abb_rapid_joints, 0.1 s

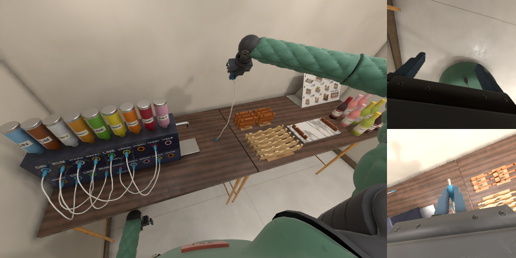R joints 87 68 -85 111 66 -73 54, 808 -443 1224, 50 -7 -87, -14 -99 0, 12. L joints -12 5 -6 80 4 -67 6, 439 243 429, 0 0 -100, 0 -100 0, 110. Torso joints 851. Base. Camera 136 -27 1611, 66 -19 -72, -28 -96 0
T_ROB_R: MoveAbsJ [87.0,68.5,-85.4,110.7,65.7,-73.1,53.6], vmax, fine, tool0;
T_ROB_R: g_MoveTo 12.3;
T_ROB_L: MoveAbsJ [-12.2,5.1,-6.4,80.0,4.0,-67.1,5.8], vmax, fine, tool0;
T_ROB_L: g_MoveTo 110.0;
Set_torso [850.8];
Set_base [0.0,0.0,0.0];

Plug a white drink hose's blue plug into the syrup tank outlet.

T_ROB_R: MoveAbsJ [86.7,69.9,-84.6,112.3,69.0,-70.2,44.8], vmax, fine, tool0;
T_ROB_R: g_MoveTo 0.0;
